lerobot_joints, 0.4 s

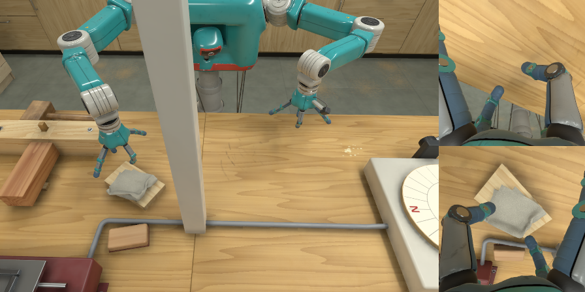R joints 83 39 -67 59 87 -92 -22, 594 -227 983, 0 0 -100, 53 85 0, 61, tips 0 -37 123, 96 0 108, 0 37 123, -96 0 108. L joints 61 73 -53 113 -90 93 39, 421 331 979, 0 1 -100, 97 -22 0, 38, tips 0 26 123, 96 0 109, 0 -26 123, -95 0 110. Torso joints 458. Camera 1118 84 1642, -65 -2 -76, -3 100 0
{"right_j1.pos": 82.7, "right_j2.pos": 39.0, "right_j3.pos": -67.5, "right_j4.pos": 59.0, "right_j5.pos": 87.0, "right_j6.pos": -92.4, "right_j7.pos": -22.2, "right_grip.pos": 48, "right_thumb_x.pos": 0.0, "right_thumb_y.pos": -37.1, "right_thumb_z.pos": 123.1, "right_index_x.pos": 95.9, "right_index_y.pos": 0.0, "right_index_z.pos": 108.3, "right_middle_x.pos": 0.0, "right_middle_y.pos": 37.0, "right_middle_z.pos": 123.4, "right_ring_x.pos": -96.0, "right_ring_y.pos": 0.0, "right_ring_z.pos": 108.4, "left_j1.pos": 61.1, "left_j2.pos": 73.4, "left_j3.pos": -53.3, "left_j4.pos": 112.7, "left_j5.pos": -90.4, "left_j6.pos": 93.1, "left_j7.pos": 38.9, "left_grip.pos": 30, "left_thumb_x.pos": 0.0, "left_thumb_y.pos": 26.0, "left_thumb_z.pos": 123.1, "left_index_x.pos": 96.1, "left_index_y.pos": 0.0, "left_index_z.pos": 108.6, "left_middle_x.pos": 0.0, "left_middle_y.pos": -25.7, "left_middle_z.pos": 123.2, "left_ring_x.pos": -94.6, "left_ring_y.pos": 0.0, "left_ring_z.pos": 110.1, "t1.pos": 457.6}

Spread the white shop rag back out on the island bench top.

{"right_j1.pos": 80.0, "right_j2.pos": 43.3, "right_j3.pos": -67.4, "right_j4.pos": 71.4, "right_j5.pos": 82.3, "right_j6.pos": -86.6, "right_j7.pos": -11.2, "right_grip.pos": 48, "right_thumb_x.pos": 0.0, "right_thumb_y.pos": -36.9, "right_thumb_z.pos": 123.1, "right_index_x.pos": 95.4, "right_index_y.pos": 0.0, "right_index_z.pos": 109.0, "right_middle_x.pos": 0.0, "right_middle_y.pos": 37.1, "right_middle_z.pos": 123.3, "right_ring_x.pos": -96.2, "right_ring_y.pos": 0.0, "right_ring_z.pos": 108.2, "left_j1.pos": 61.1, "left_j2.pos": 73.4, "left_j3.pos": -53.3, "left_j4.pos": 112.7, "left_j5.pos": -90.4, "left_j6.pos": 93.1, "left_j7.pos": 38.9, "left_grip.pos": 31, "left_thumb_x.pos": 0.0, "left_thumb_y.pos": 25.1, "left_thumb_z.pos": 122.8, "left_index_x.pos": 95.5, "left_index_y.pos": 0.0, "left_index_z.pos": 108.9, "left_middle_x.pos": 0.0, "left_middle_y.pos": -25.5, "left_middle_z.pos": 123.2, "left_ring_x.pos": -97.1, "left_ring_y.pos": 0.0, "left_ring_z.pos": 107.7, "t1.pos": 457.6}
